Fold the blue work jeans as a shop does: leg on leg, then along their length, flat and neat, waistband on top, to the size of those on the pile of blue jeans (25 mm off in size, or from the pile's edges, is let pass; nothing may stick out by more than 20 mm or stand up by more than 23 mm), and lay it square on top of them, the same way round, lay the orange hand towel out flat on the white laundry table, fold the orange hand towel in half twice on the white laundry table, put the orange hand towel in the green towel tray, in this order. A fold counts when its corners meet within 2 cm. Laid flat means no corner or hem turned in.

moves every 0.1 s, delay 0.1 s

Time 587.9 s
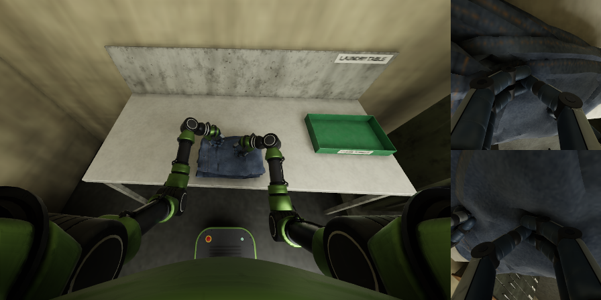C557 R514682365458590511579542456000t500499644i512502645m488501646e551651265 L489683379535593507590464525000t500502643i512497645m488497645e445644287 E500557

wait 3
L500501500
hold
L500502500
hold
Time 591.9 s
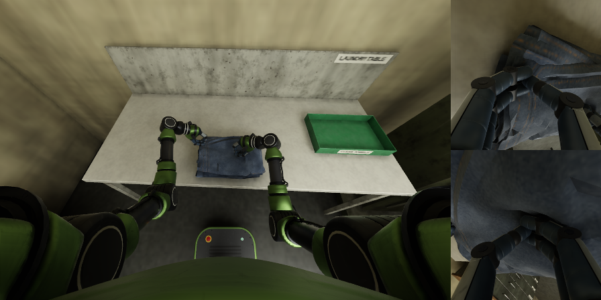C557 R513682366458590511579542456000t500499644i512502645m488501646e551651265 L462684382536593507590464525000t500503644i512500644m488500644e436642290 E500557

L485502502
L488502501
hold
hold
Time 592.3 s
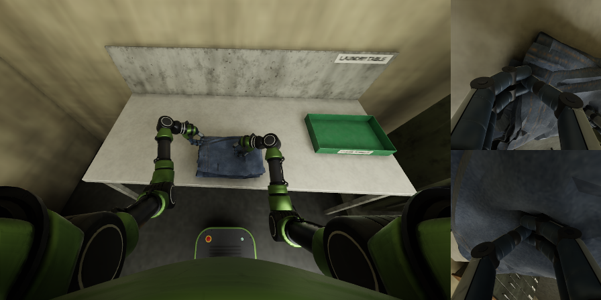C557 R514682365458590511579542456000t500499644i512502645m488501646e551651265 L458684383536593507590464525000t500503644i512498645m488499644e435642291 E500557

hold
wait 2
L499497500
L497494499
L495489499500500501500
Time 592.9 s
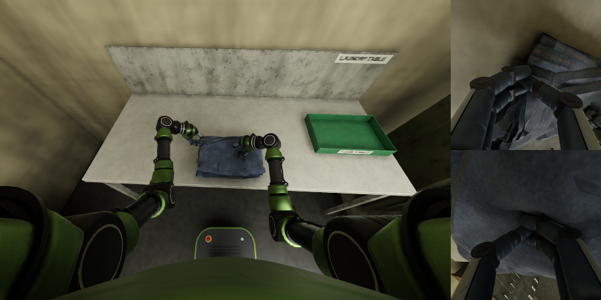C557 R514682365458590511579542456000t500499644i512502645m488501646e551651265 L458684383535593507590464525000t500502643i512498645m488498645e434642291 E500557

L492485498
L490481496500500500500
L489479494501500498500
L488479488503501494500
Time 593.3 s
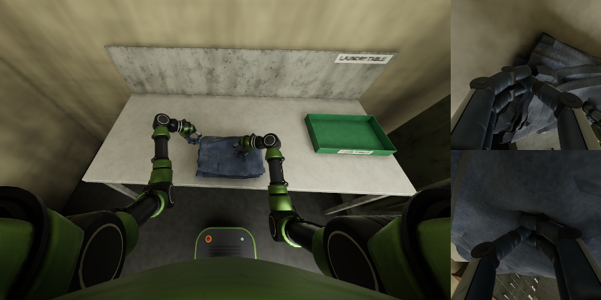C557 R514682365458590511579542456000t500499644i512502645m488501646e551651265 L455679382535593507590464525000t500502643i512498645m488498645e434641291 E500557

L488481482504503490500
L487483477505504486500
L488484475505504484500
L489487476505504485500
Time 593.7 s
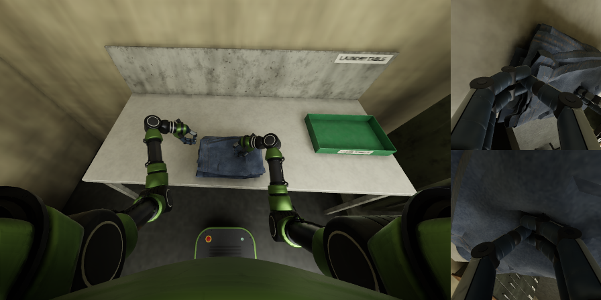C557 R514682365458590511579542456000t500499644i512502645m488501646e551651265 L451673377546589510586453520000t500502643i512498645m488498645e431643287 E500557

L490488479504503487500
L492491483503503490500
L494494488502502493500
L496497492501502496500
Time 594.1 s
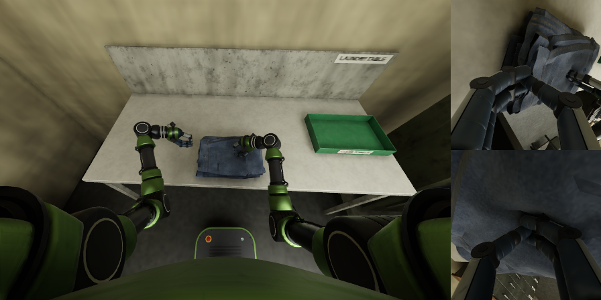C557 R514682365458590511579542456000t500499644i512502645m488501646e551651265 L448669371558581512579441515000t500502643i512498645m488498645e429645282 E500557

L498498496
hold
hold
hold
R502497498
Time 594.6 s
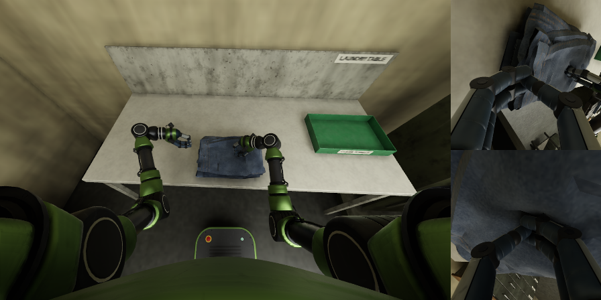C557 R514682365458590511579542456000t500499644i512502645m488501646e551651265 L447669370560579512578439514000t500502643i512498645m488498645e428646281 E500557

R503491498
R505482498t500504497i500499499m500497498
R508474498t500498500i500502501m500501500
R519472495t500485502i500513502m500514501
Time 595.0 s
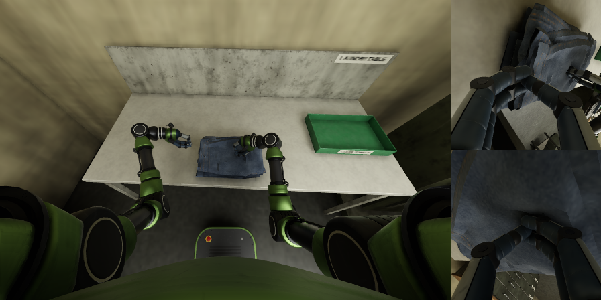C557 R514680365458590510579542456000t500499644i512503645m488502646e551651265 L447669369560579511578439514000t500502643i512498645m488498645e428646281 E500557

R530474491502500501500t500492502i500505502m500506501
R541480487503499502500t500486502i500512501m500513501
R547485486504499502500t500496500i500503500m500504500
R550488485504499502500t500489500i500510500m500511500
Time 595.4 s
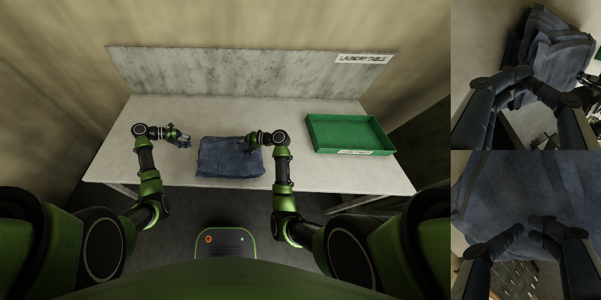C557 R522672363457590512579543457006t500488646i512511647m488511647e553651264 L447669369560579511578439514000t500502643i512498645m488498645e428646280 E500557

R550490485504499502500t500497500i500502500m500503500
R549491485504499502500t500490500i500510500m500510500
R548491485504498502500t500497500i500503500m500503500
R548491485504498502500t500490500i500511500m500511500
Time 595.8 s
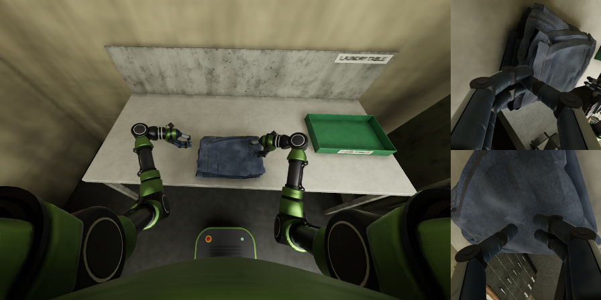C557 R538668358455588516578547460021t500480646i512518647m488518647e555652261 L447669369560579511578439514000t500502643i512498645m488498645e428646281 E500557

R548491485504498502500t500484500i500517500m500516500
R543492487504499501500t500477500i500524500m500524500
R537493489503499501500t500475500i500526500m500526500
R528495491
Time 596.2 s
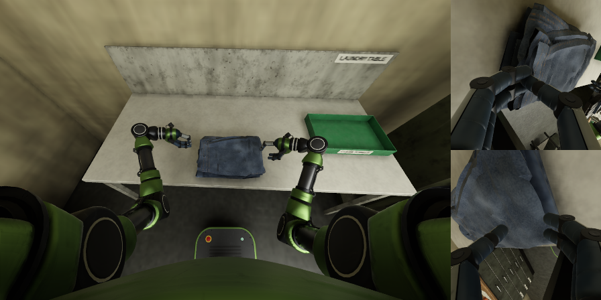C557 R553665353453586519578551464054t500464646i512535647m488534647e558652260 L447669369560579511578439514000t500502643i512498645m488498645e428646281 E500557

R522496493501499501500m500510499
Ri500504499
R507498498501500500500
hold
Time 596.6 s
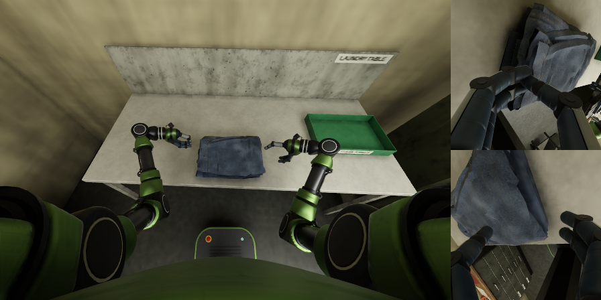C557 R561664351451585521578553465089t500447646i512553647m488552647e561651261 L447669369560579511578439514000t500502643i512498645m488498645e428646281 E500557

hold
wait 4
R501499499
hold
hold
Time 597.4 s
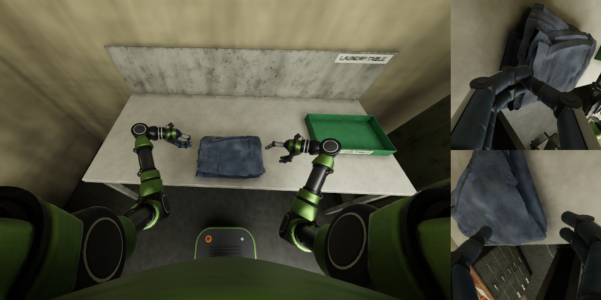C557 R562664351452585521578553465089t500447646i512553647m488553647e561651261 L447669369560579511578439514000t500502643i512498645m488498645e428646281 E500557

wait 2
R500495499e500496501 L500495499e500496501
R500488499e500489501 L500488499e500489501
R500479499e501481501 L500479499e500481501
R500472499e501475502 L500471499e500475501
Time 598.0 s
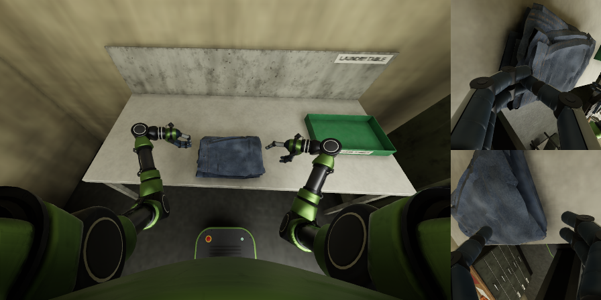C557 R562663351452585521578553465089t500447646i512553647m488553647e561651261 L447668369560579511578439514000t500502643i512498645m488498645e428646280 E500557

R500468498e501472502 L500468499e500472501
R500468499e501471502 L500467499e500471501
R500470499e501471501 L500470499e500471501
R500471499e501471501 L500471499e500471501
